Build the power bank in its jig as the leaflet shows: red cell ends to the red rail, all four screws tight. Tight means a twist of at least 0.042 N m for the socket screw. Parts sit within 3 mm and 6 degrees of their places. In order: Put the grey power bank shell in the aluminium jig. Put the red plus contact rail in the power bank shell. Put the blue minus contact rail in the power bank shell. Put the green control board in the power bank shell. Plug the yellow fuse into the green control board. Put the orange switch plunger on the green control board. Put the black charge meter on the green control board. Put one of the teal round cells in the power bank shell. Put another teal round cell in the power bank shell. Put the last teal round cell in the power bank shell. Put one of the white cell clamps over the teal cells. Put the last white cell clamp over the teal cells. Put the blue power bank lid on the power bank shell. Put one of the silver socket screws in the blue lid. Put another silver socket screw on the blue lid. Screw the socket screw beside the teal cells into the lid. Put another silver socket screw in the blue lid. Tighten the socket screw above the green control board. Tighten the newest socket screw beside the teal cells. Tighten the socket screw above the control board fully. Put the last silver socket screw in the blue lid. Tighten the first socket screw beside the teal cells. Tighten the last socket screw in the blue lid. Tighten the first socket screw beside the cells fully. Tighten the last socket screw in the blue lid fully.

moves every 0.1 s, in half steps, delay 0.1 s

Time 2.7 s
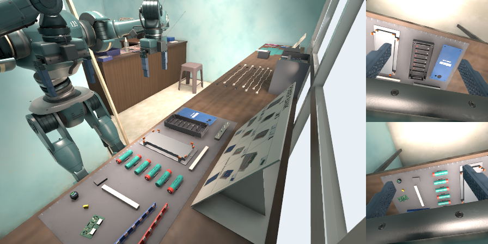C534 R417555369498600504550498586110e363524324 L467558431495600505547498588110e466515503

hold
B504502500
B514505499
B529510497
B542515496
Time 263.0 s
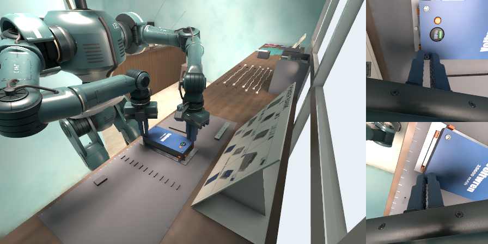C534 R460606382502600504599498485005e415547324 L504604374495600495414498550011e504529448

R499500498500622500500 L500500500500378500500
R497498500500622500500 L500500500500378500500
R497498500498622501500 L500500500500376500500
R497498500498622501500 L500498500500376500500
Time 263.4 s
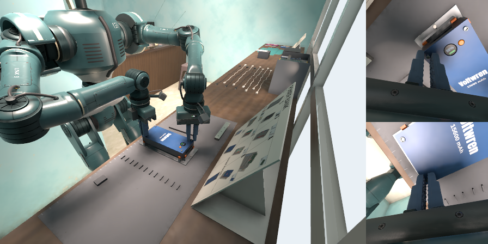C534 R459606383505600501552498414005e414551324 L506604373500600493406498465011e503527448

R499498498500624500500e498514504 L500500500500376500500
R497498500500622500500 L498500501502378499500
R497500500500622500500 L497500500502380499500e495488494
R498500501501622502500 L499498498500378500500
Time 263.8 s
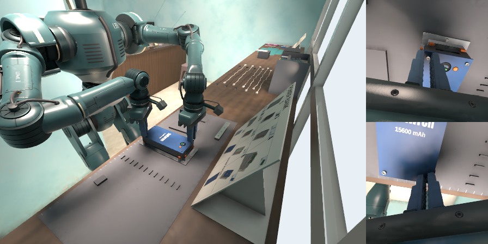C534 R460606384504600497466498406005e413555325 L508604374506600496468498405011e503526447

R497500502501622502500 L500500500500378500500
R498500501501622502500 L500500500500378500500
R498500501500622500500 L498500501500378500500
R498500501500622500500 L498500501500376500500
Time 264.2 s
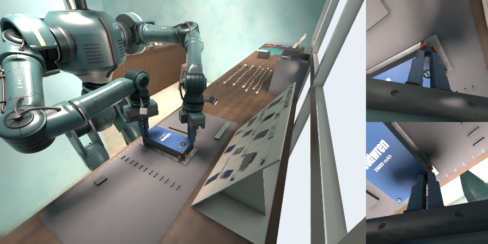C534 R461606385500600496406498467005e412561327 L508603376507600502553498415011e502524447

R500498503500618500500 L500500500500380500500e495484494
R500498503501604502500 L500500500500396500500
R498500501500582500500 L500500500500418500500
R500500500500548500500 L500502500500454500500
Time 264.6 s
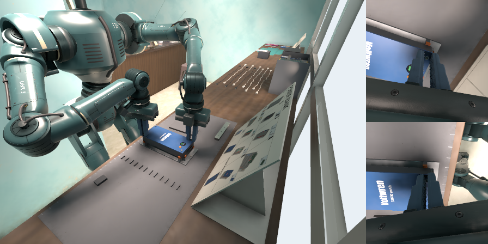C534 R462606384497600497408498540005e411566329 L507604378503600506597498474011e502521446

L500500500
L500500500500498500500
hold
R500500500500494500514 L500500500500506500489
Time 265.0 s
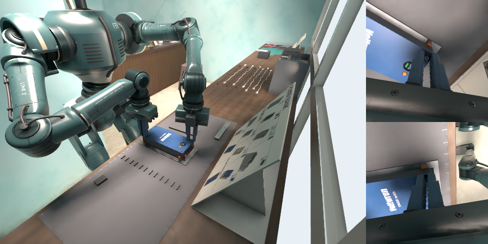C534 R462606384497600497412498547005e411566330 L507604378503600506598498482011e502521446

R500498500500470500506 L500500500500530500500
R498500501500438500500 L500500500500560500500
R500500503500408500500 L500500500500592500500
R501500502500390500500 L500500500500612500500
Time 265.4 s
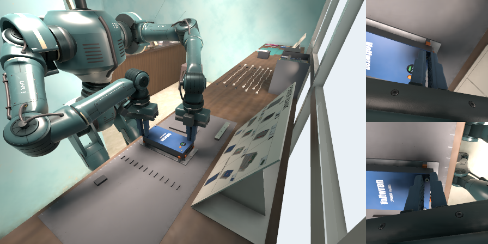C534 R462606385498600496400498508011e411564329 L508604377505600504583498445006e502522446

R502498499500380500500 L500500500500620500500
R499498498500378500500 L500500500500622500500
R500500500500378500500 L500500500500622500500
R500500500500376500500 L500500500500624500500
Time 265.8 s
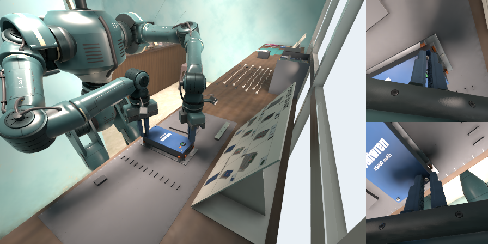C534 R460606385502600496429498429011e413558326 L508604375507600499511498401006e503525447

R500500500500378500500 L500500500500622500500
R500500500500376500500 L500500500500622500500
R500500500500378500500 L500500500500622500500
R499500498500378500500 L498500501500622500500
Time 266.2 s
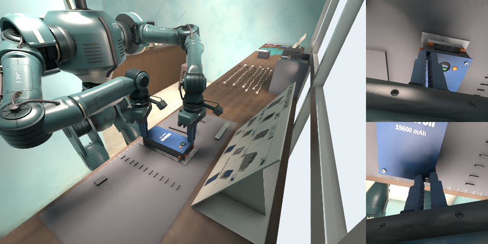C534 R459606384504600498510498401011e414553325 L507604373504600494430498428006e503527447

R500500500500378500500 L500500503500624500500e501498502
R498498501500378500500 L500500503500624500500
R500498503500378500500 L501500502500622500500
R500500500500378500500 L501500502500622500500
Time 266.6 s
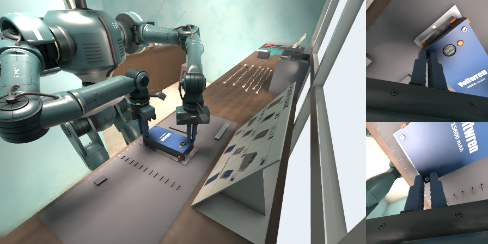C534 R459606382504600502583498445011e414549324 L505604374498600493400498509006e503528448

R500500500500376500500 L501500502500622500500
R500500500500378500500 L501500502500622500500
R500500500500376500500 L501500502500624500500
R502498499500376500500 L501500502500624500500
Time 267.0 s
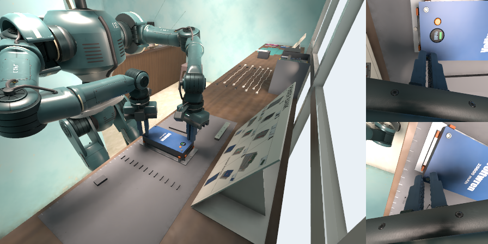C534 R461606381501600504595498530011e415545323 L503604375493600497444498583006e504529449

R500498500498378501500 L500500500500622500500
R500500500500378500500e507478500 L500500500502622499500
R500500500500378500500 L500500500500622500500
R500500500500378500500 L500500500500622500500
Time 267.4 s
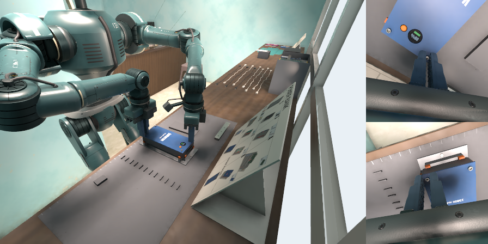C534 R462606382498600503537498593011e417541323 L504604377494600504529498596006e504531449

R500500500498378501500 L500500500500622500500
R501500502500380500500 L500500500500620500500
R500500500500396500500 L500500500500604500500
R500500500500420500500 L500500500500580500500
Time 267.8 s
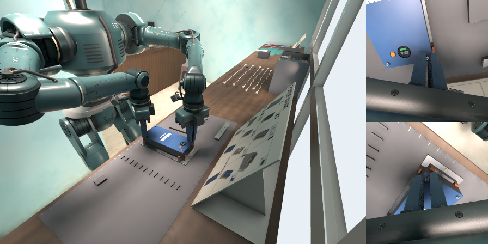C534 R463606383496600500456498590011e417538323 L506604378498600507590498543006e504532449

R500500500500454500500 L500500500500546500500
R500502500500482500500 L500500500500518500500
hold
hold
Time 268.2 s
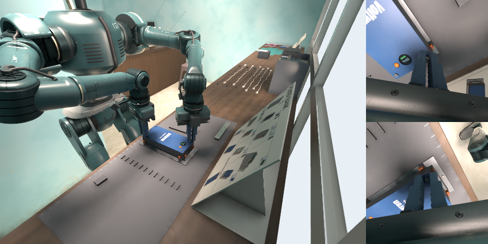C534 R463606384496600499438498578011e418537323 L506604378500600507597498523006e504532449

R500500500500532500489 L500500500500470500515e499490496
R500500500500564500500 L499498498500436500506
R500500500500592500500 L499498498500406500500
R500500500500608500500e497508500 L500498500500390500500
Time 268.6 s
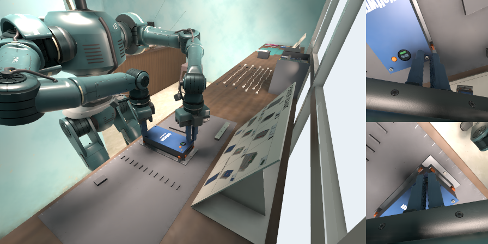C534 R463606383496600501473498596006e417539323 L505604378497600507581498559012e504531449

R500500500500618500500 L501500502500380500500
R500500500500620500500 L500500500500378500500
R500500500500620500500 L500502500500378500500
R500500500500620500500 L500500500500378500500
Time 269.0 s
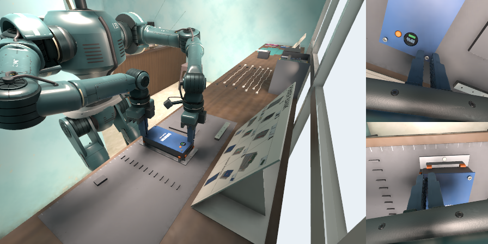C534 R462606382498600503555498584006e417542323 L504604377493600502507498600012e504530449

R500500500500620500500 L500500500500378500500
R500500500500620500500 L500500500500378500500
R500500500500620500500 L500500500500378500500
R500500500500620500500e494512499 L498500501500378500500
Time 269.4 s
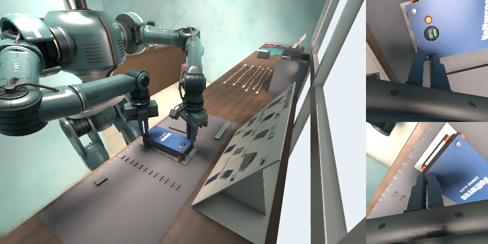C534 R460606381501600504599498512006e416546324 L504604375494600496427498569012e504529448

R500500500500620500500 L498500501500378500500
R500500500500614500500 L500500500500384500500
R500500500500588500500 L503500500500410500500
R500500500500560500500 L503500500500440500500
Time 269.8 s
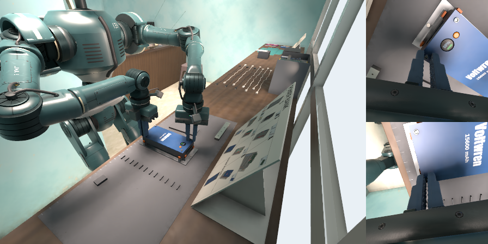C534 R459606382503600502579498439005e415549324 L505604374498600493400498497012e504528448

R500500500500544500500 L500500500500456500500
R500500500500540500500 L500500500500460500500
R500500500500540500500 L500500500500460500500
R500500500500488500500 L500500500500512500500
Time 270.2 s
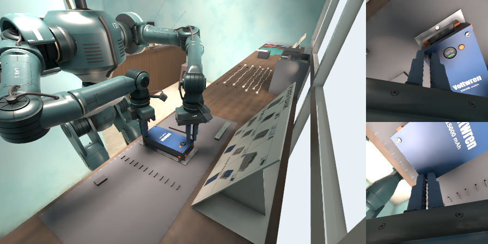C534 R459606383504600501557499418005e414550324 L506604374500600493406498466012e504528448

hold
hold
hold
hold
R500500500500524500500 L500500500500470500500
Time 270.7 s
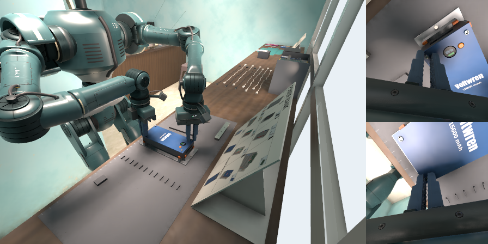C534 R459606383504600501567498425005e414550324 L505604374500600493402498478012e504528448

R500500500500552500500 L499500498500436500500
R500500500499576498500 L500498497500408500500
R500498500499588498500 L502498499500392500500
R500500500500596500500 L500498500500382500500
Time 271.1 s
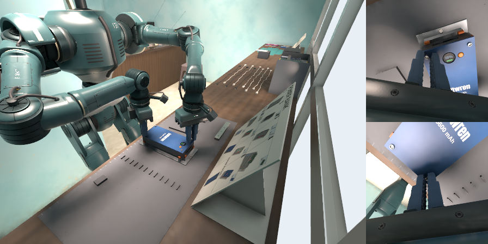C534 R459606383504600499532498405005e414552325 L507604373503600493424498435012e503528448

R500500500501598502500 L500500500500380500500
R500500500500598500500 L499500498500378500500
R500500500500596500500 L500502500500378500500e496486495
R501500502500584500500 L500502500500380500500
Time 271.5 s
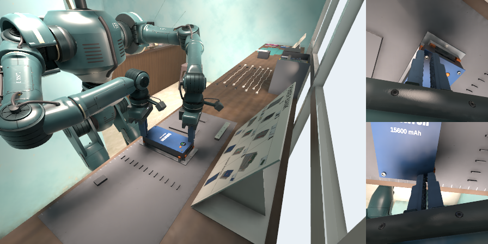C534 R459606385503600497463498407005e413556326 L508604375507600498501498400012e503526447

R501500502500566500515 L500500500500380500500
R500500500500538500506 L499500498500378500500
R500500500 L500500500500382500500
L500502500500398500500
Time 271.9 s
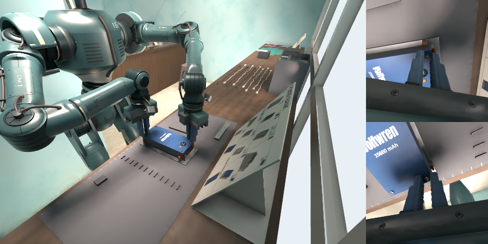C534 R460606385501600496430498428011e412558326 L508604377506600504577498436012e502524446

R500498500 L501502502500426500488
R499484498 L501500502500484500500
R498470491 L500498500500544500500
R499464468 L500498500500590500500
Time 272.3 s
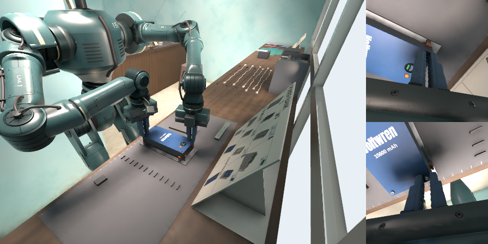C534 R460604385501600496431498428011e412557326 L508604377505600506594498466006e502524446

R495468441500500500519 L500498500500612500500
R488480408 L500498500500622500500
R484494386 L500498500500622500500
R484502374 L500498500500622500500
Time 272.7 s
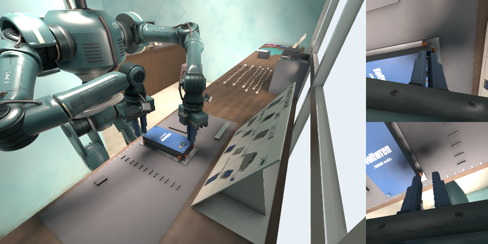C534 R458598370501600496431498428027e400552319 L508604376507600501540498408006e503526447

R485502371 L500498500500622500500
R484500374 L500500500500624500500
R485498388 L500500500500622500500
R489498416 L500500500500622500500
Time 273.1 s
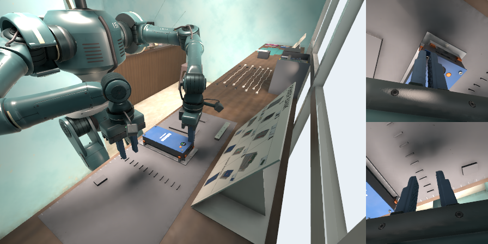C534 R455599344501600497431499428030e385547314 L508604374505600495454498411006e503528448

R493498448 L500498500500622500500
R498498474 L500498500500622500500
L498500501500622500500
R500500500 L498500501500624500500e500500497
